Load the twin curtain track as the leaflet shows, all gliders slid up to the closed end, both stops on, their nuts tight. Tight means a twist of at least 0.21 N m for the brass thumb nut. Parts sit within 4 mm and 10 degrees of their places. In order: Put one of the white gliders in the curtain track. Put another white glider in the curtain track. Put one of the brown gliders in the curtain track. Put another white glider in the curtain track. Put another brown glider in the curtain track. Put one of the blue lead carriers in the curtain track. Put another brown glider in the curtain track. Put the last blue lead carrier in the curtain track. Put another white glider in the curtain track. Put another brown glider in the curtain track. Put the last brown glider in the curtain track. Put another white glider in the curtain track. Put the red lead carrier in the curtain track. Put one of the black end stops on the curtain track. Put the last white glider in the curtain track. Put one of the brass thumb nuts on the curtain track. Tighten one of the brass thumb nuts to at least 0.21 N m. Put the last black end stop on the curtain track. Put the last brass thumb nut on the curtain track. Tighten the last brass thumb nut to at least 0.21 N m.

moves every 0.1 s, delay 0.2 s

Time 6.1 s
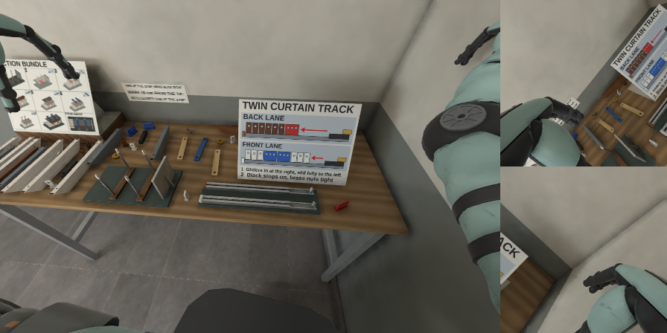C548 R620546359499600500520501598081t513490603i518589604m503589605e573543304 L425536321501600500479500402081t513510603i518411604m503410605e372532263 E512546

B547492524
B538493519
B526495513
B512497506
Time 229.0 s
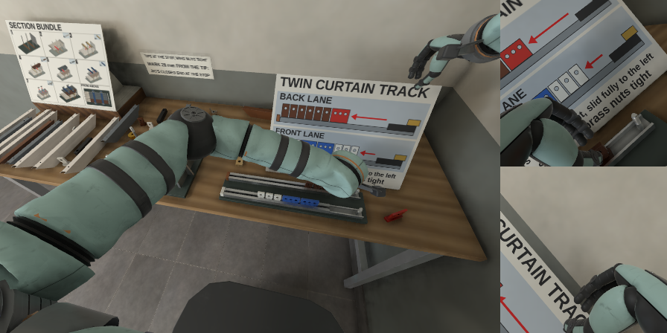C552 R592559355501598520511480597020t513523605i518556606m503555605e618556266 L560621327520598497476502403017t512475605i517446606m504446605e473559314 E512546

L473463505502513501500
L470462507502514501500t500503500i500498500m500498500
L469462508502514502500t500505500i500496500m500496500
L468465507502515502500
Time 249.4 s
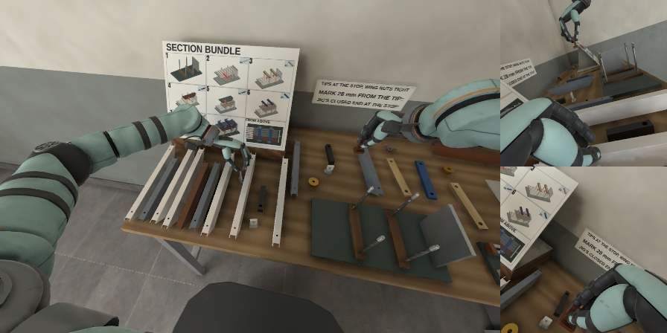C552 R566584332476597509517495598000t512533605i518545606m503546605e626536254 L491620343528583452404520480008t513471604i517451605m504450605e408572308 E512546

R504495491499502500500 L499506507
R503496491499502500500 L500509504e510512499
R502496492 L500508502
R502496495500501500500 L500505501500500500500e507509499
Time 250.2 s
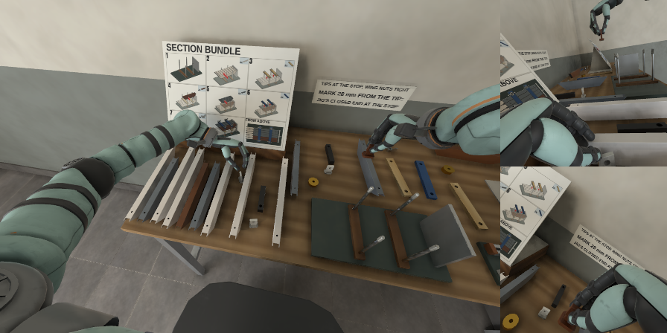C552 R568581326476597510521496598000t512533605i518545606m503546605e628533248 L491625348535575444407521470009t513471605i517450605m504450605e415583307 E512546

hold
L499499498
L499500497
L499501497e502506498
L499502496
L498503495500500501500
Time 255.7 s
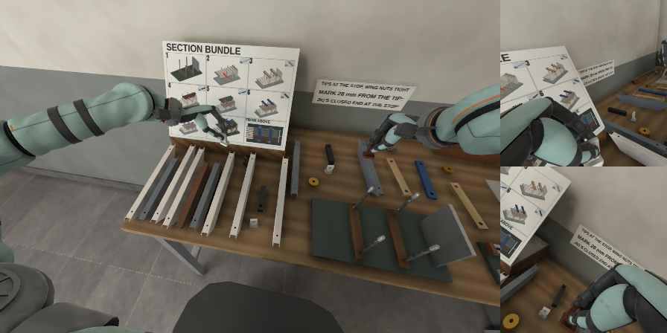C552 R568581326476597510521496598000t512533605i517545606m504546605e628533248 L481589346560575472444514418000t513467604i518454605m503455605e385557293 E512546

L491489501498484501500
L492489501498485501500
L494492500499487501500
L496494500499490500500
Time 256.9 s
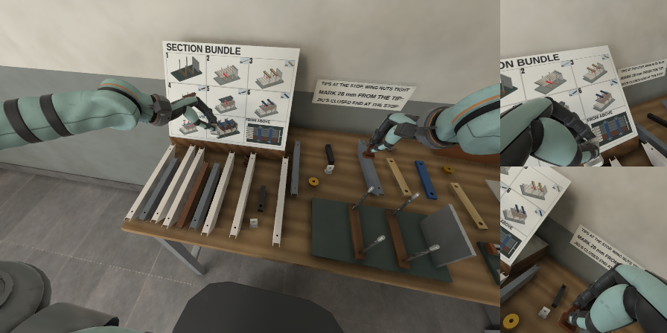C552 R568581326477597509521496598000t512533604i517545606m503546605e628533248 L476583348565575493477511403000t513467604i518455605m503455605e381544287 E512546

B496476500
B495470500
B495464501
B494458501
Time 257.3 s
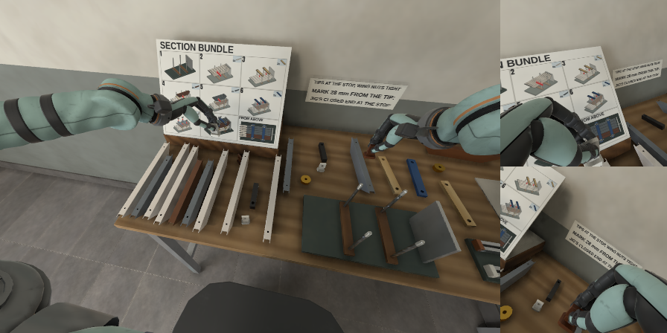C552 R568581326477597509521496598000t512533604i517545606m503546605e627533248 L477583348565575493477511403000t513467604i518455605m503455605e380544288 E512546

B492452500
B491447500
B491443500
B490440500
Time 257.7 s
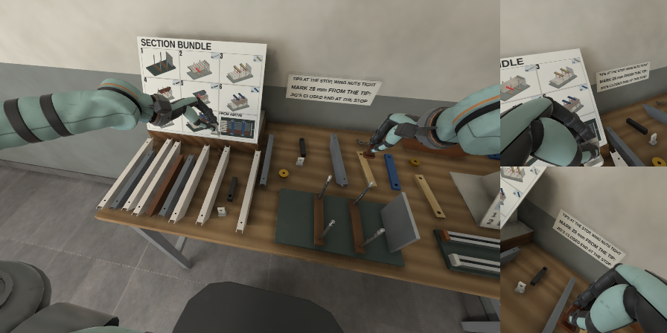C552 R568581326477597509521496598000t512533604i517545606m503546605e626533249 L476583348565575493477510403000t513467604i518455605m503455605e379544288 E512546

B489436501
B489433501
B489432500
B489431500
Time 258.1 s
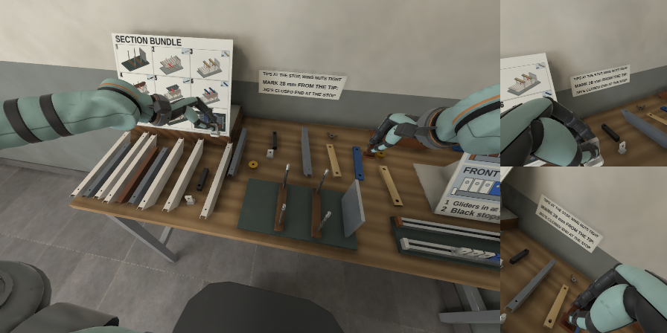C552 R568581326476597509521496598000t512533604i517545606m503546605e625533250 L476583348565575493477511403000t513467604i518455605m503455605e377544289 E512546

B489429501
B489429501
B488430500
B488432500
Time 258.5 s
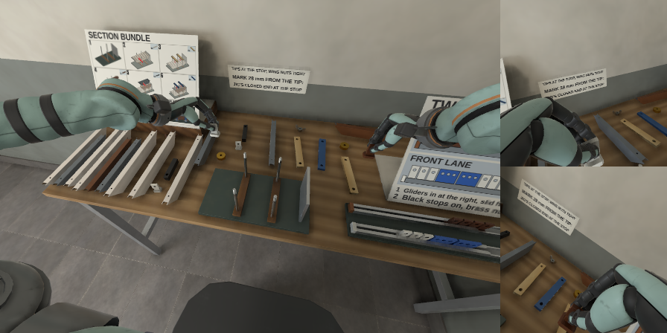C552 R568581326476597510521496598000t512533604i517545606m503546605e628533248 L476583348565576493477511403000t513467604i518455605m503455605e380544287 E512546

B489434501
Rt502509497 B490436501
B490439500
B491443500
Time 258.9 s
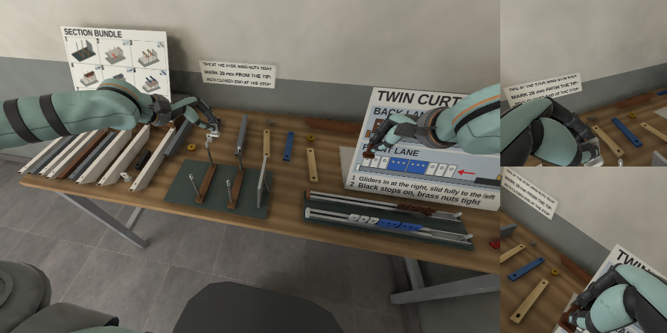C552 R568581327476597510521495598000t512533604i517545606m503546605e627533249 L476583348565576493477511403000t513467604i518455605m503455605e380544288 E512546

B492448500
B492453501
B493458501
B494464500
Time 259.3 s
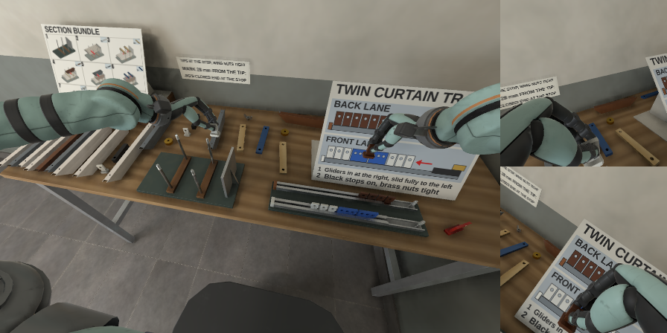C552 R568582326476597510521496598000t512533604i517545606m503546605e624533250 L476583348565576493477511403000t513467604i518455605m503455605e377544289 E512546

B495470500
B496476500
B497483500
B499490500
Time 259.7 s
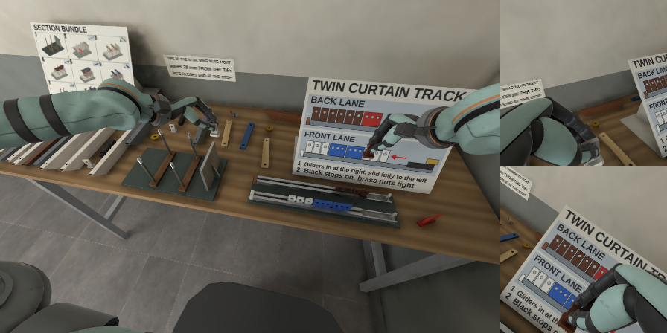C552 R568581327476597510521495598000t512533604i517545606m503546605e626533250 L476583348565576493477511403000t513467604i518455605m503455605e378544288 E512546

hold
hold
hold
hold
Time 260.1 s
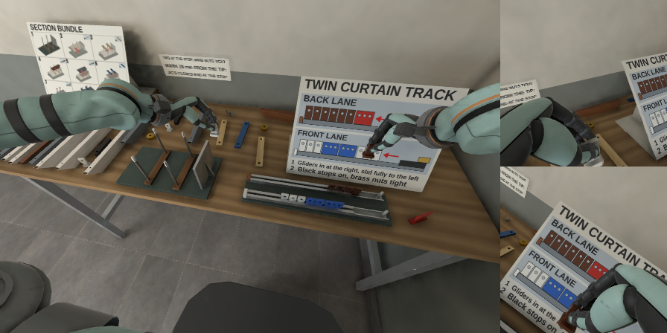C552 R567581327476597510521496598000t512533604i517545606m503546605e627533249 L476583348565576493477511403000t513467604i518455605m503455605e380544287 E512546

hold
hold
hold
hold
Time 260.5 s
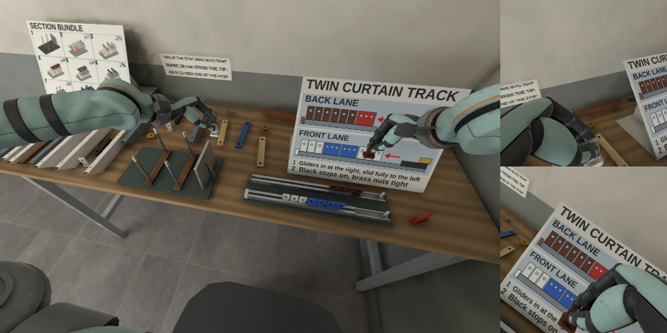C552 R568581326476597510521496598000t512533604i517545606m503546605e628533249 L476583348565576493477511403000t513467604i518455605m503455605e380544287 E512546

hold
R505507499499500500500
R512517498497500501500
R520528498495500502500
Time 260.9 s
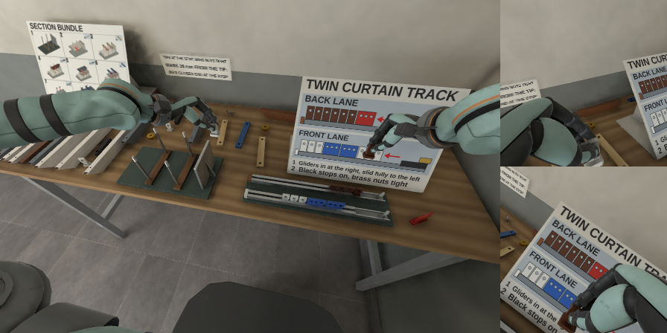C552 R569583326476597509521496598000t512533604i517545606m503546605e628534248 L476583348565575493477511403000t513467604i518455605m503455605e381544287 E512546

R525537498494500502500
R526540498494500503500
R525539498494500503500
R521535498494500502500
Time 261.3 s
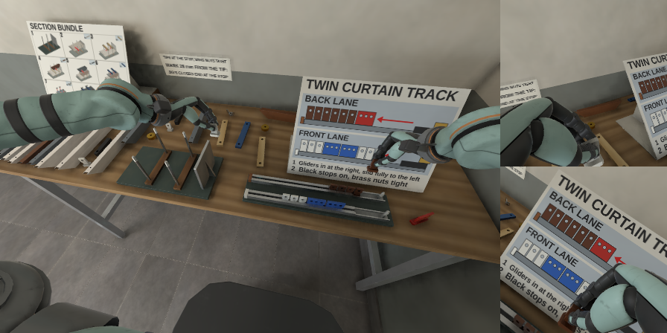C552 R577596326474596501521504598000t512533604i517545606m503546605e629538246 L476583348565576493477511403000t513467604i518455605m503455605e380544287 E512546

R516530498496500501500
R509524498
R503520498
R500518498500500500500
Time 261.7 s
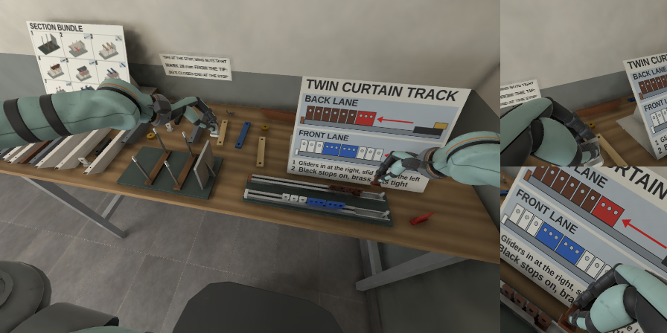C552 R585611325471595494520512597000t512533604i517544606m503546605e630544244 L476583348565576493477511403000t513467604i518455605m503455605e380544287 E512546

R499517499
R500514499
R500509500
R500504499
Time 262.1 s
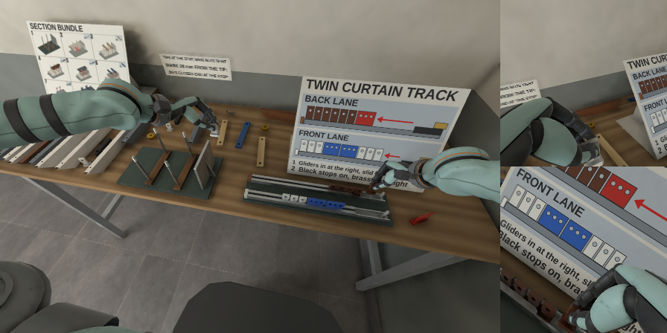C552 R586620325470595494520512597000t512533604i517544606m503546605e630548246 L476583348565576493477511403000t513467604i518455605m503455605e380544287 E512546

R500500499
hold
hold
R500499499500501499500
R499501499501502498500
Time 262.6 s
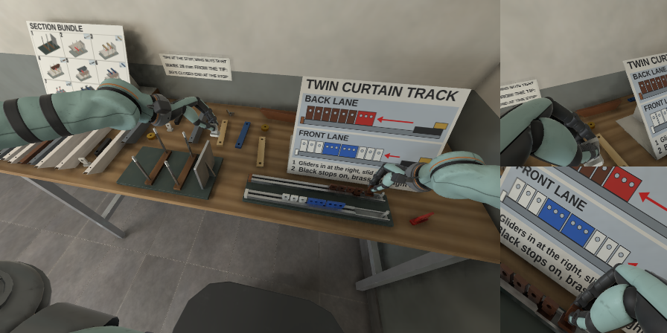C552 R586622325470595494520512597000t512533604i517544606m503546605e630550246 L476583348565576493477511403000t513467604i518455605m503455605e380544287 E512546

R499502499501502498500
R500501500498502499500
R500501500497501500500
R500501500
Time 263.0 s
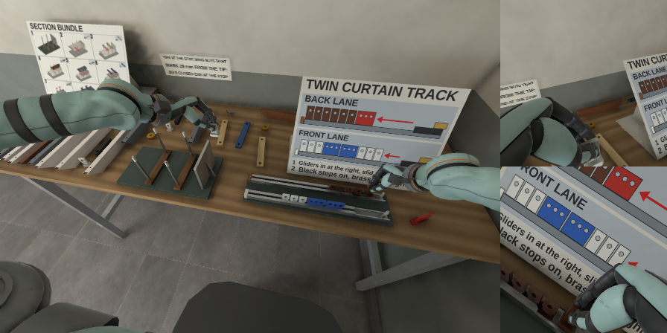C552 R586623325473596495523512597000t512533604i517544606m503546605e630551247 L476583348565576493477511403000t513467604i518455605m503455605e380544287 E512546

R500501500
R500500500
R500499500
R500499501
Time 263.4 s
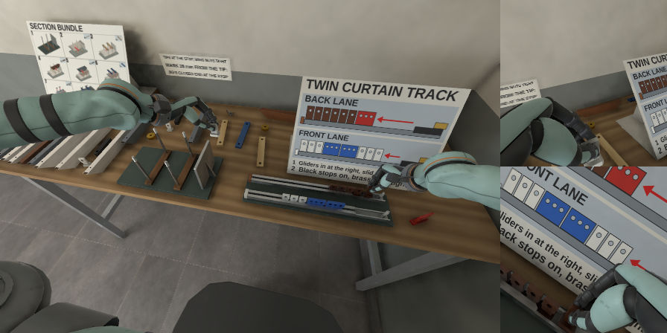C552 R586624326472596493523514596000t512533604i517544606m503546605e630551248 L476583348565576493477511403000t513467604i518455605m503455605e380544287 E512546

R500499500501500500500
R500500498504500499500e501500498
R500501497507500498500
R500501496508500498500t501509497
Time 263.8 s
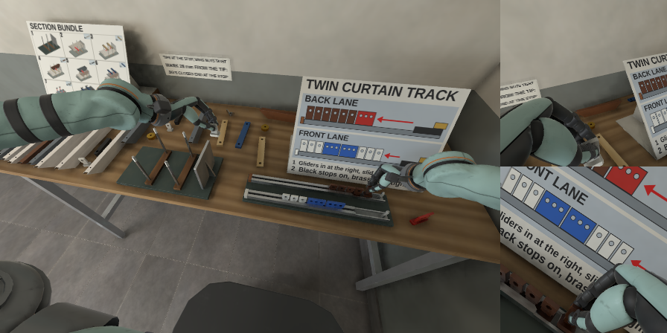C552 R586624326472596493523513596000t512533604i517544606m503546605e629552248 L476583348565576493477511403000t513467604i518455605m503455605e380544287 E512546

R499501495509500499500
R499501494509500499500
R499501495507500499500
R499500497504500499500
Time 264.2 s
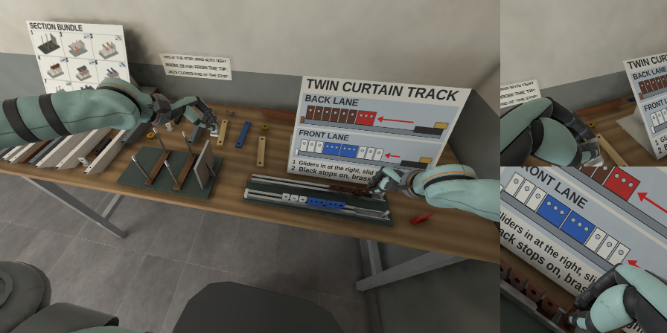C552 R586625325475597506524500597000t512533604i517544606m503546605e631554243 L476583348565576493477511403000t513467604i518455605m503455605e380544287 E512546

hold
hold
hold
hold
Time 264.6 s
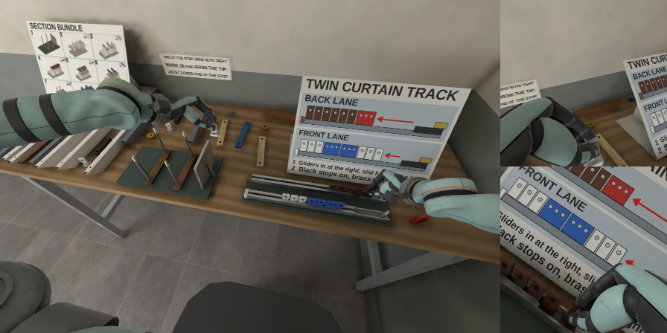C552 R586625324476596511523495597000t512533604i517544606m503546605e631555242 L476583348565576493477511403000t513467604i518455605m503455605e380544287 E512546

Lt500491497m501504498
R498499500
R496499500
R495499500
R495498500
R495498500
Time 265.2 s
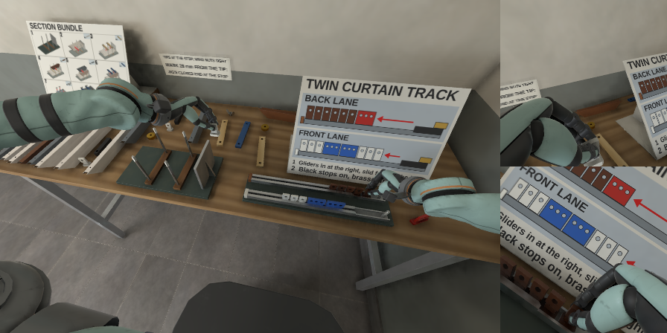C552 R584625324476597511523495597000t512533604i517544606m503546605e631556243 L476583348565576493477511403000t512467604i518455605m504455605e380544287 E512546

R494499500
R494499501
R494499501
R494499500
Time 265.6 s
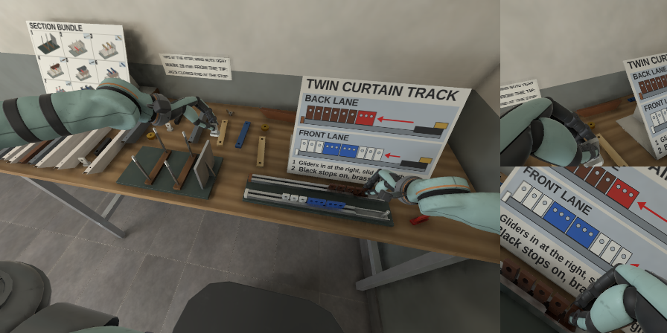C552 R582625325476596511524495597000t512533604i517544606m503546605e631556244 L476583348565576493477511403000t512467604i518455605m504455605e380544287 E512546

R494499500
R494499500
R494499500
R495499500
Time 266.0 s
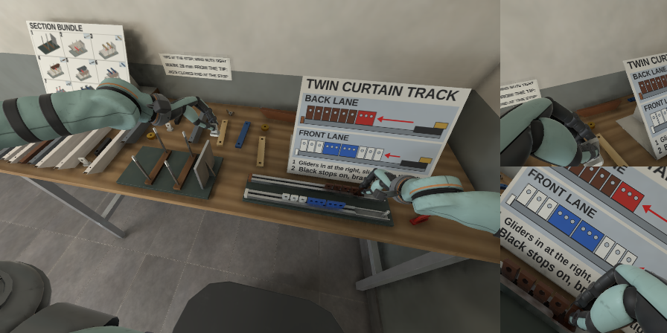C552 R580625325476597511524495597000t512533604i517544606m503546605e630558245 L476583348565576493477511403000t512467604i518455605m504455605e380544287 E512546

R495499500
R496499500
hold
hold
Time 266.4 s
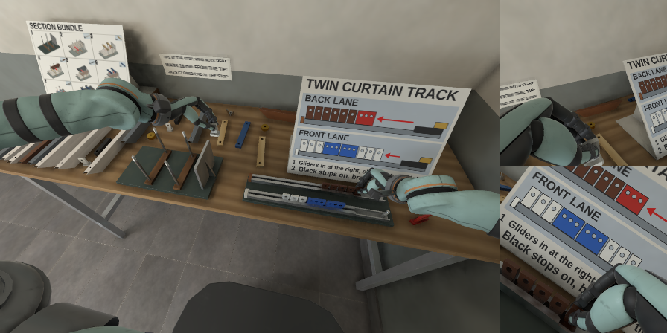C552 R578625326476596511523495597000t511533604i517544606m503546605e629559247 L476583348565576493477511403000t512467604i518455605m504455605e380544287 E512546

hold
Rt502508498i500492497
Rt501504499i500496499m500499500
Rt500500499i500501500m500501500
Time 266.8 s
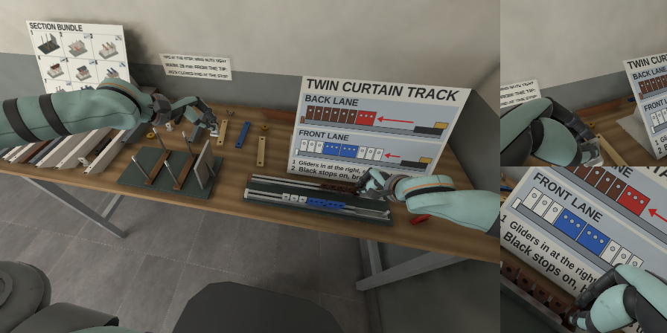C552 R577625326476596511523495597000t512533604i517544606m503546605e629559247 L476583348565576493477511403000t512467604i518455605m504455605e380544287 E512546

Rt500499500
Rt500498500i499502500m500502500
Rt500498500i500506501m500503500
Rt500497500i500508501m500504500 Lt502491497m500503498
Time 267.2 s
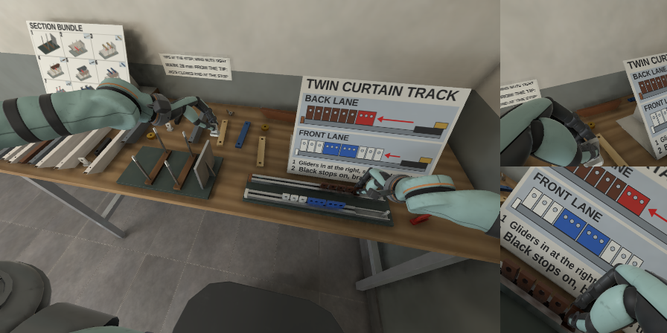C552 R577625326476596511523495597003t511530605i517544606m503547605e629559247 L476583348565576493477511403000t512467604i518455605m504455605e380544287 E512546

Rt501493500i500513499m500507500
R500498499t501494500i501511499m500505500
Rt501497500i501507499
Ri501501499m501501500
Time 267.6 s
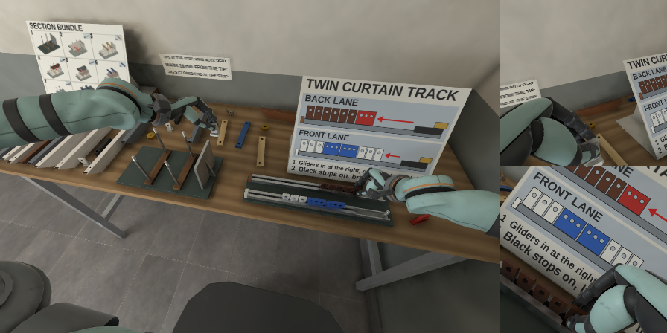C552 R577625326476596511523495597016t512525605i517553606m503553605e629559247 L476583348565576493477511403000t513467604i518455605m503455605e380544287 E512546

hold
hold
R500497499 L507500497
R500495499 L516503493
R500492499 L527506489499500501500
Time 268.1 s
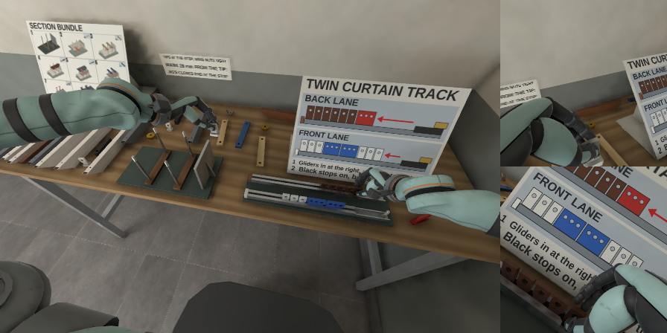C552 R577625326476596511523495597017t512524605i518554605m504554605e629559247 L477583348565576493477511403000t513467604i518455605m503455605e381545288 E512546

R500490499 L537509486498500501500
R501489499 L542510483498500501500
R500488499 L543510482498500500500
R500486500 L543509483498500500500
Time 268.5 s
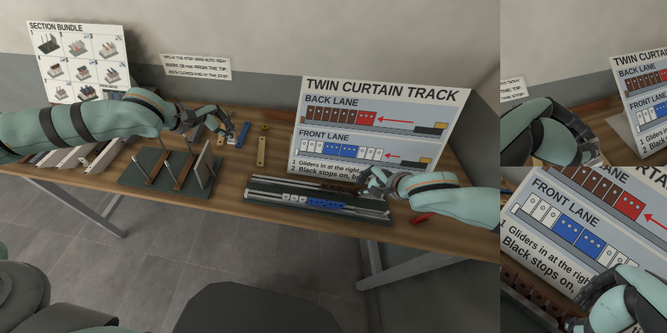C552 R577622326476597511524495597017t512524605i518554605m504554605e630556246 L492587342564576491477508403000t513467604i518455605m503455605e388554297 E512546

R501485501e500488501 L543510484498499501500
R502481502500499499500 L543510484
R503478503501498497500 L542509483499500501500
R504475505502498496500 L542510483498500501500
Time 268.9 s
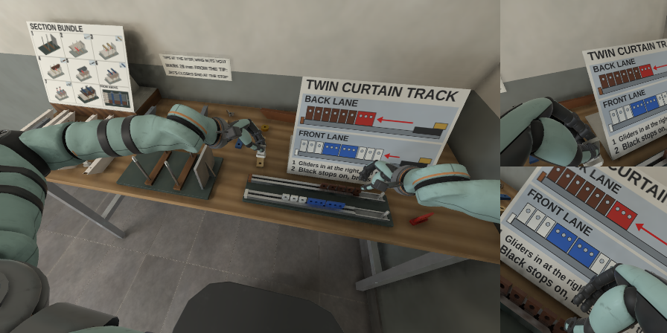C552 R578617327476597511523494597017t512524605i518554605m504554605e630554246 L509592336564576489478505403000t513467604i518455605m503455605e399563306 E512546

R505472507502498496500 L542510484498500500500
R505471508502497496500 L541510484498500500500e543514513
R504471508502497496500 L541510484499500501500
R504472508502498496500 L541510484499500501500
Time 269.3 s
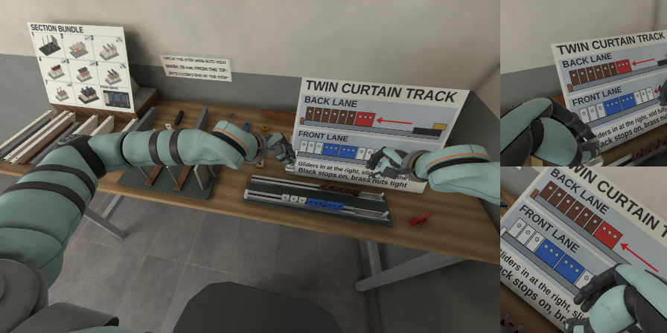C552 R580606330481597513520491598017t512524605i518554605m504554605e630548246 L528598329563577487478502403000t513467604i518455605m503455605e417572313 E512546

R505471509502498496500 L541508484498500500500
R505472510501498497500 L541509483498500500500
R505473512501499497500 L541510483498500500500e544507497
R504474514501500497500 L541510484498499500500
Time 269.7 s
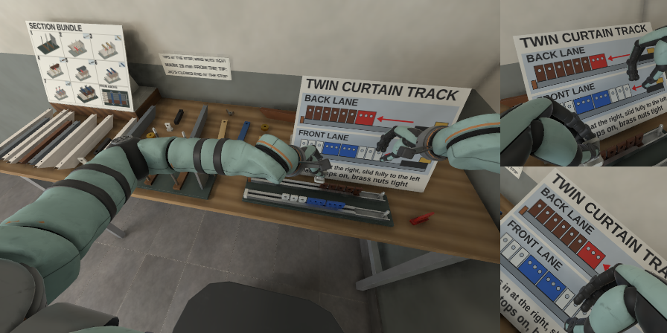C552 R583592334487598515515487598017t512524605i518554605m504554605e629540246 L549602321562577484477498403000t513467604i518455605m503455605e442577315 E512546

R504474515501500497500 L541510484499499501500
R504475515501500497500 L539510485499500501500
R505475515502500497500e494490510 L534510486498500500500e535502489
R505475515502500496500 L524512490
